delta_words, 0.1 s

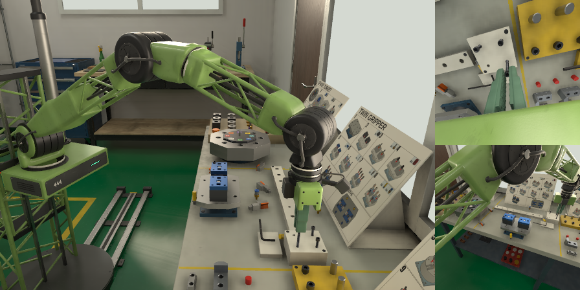R 188 451 642, 0 100 0, -2 0 -100, 8. Camera 535, 0 35 94, 100 0 0

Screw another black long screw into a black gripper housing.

R left 5 up 42 away 8 ccw 7 close 8
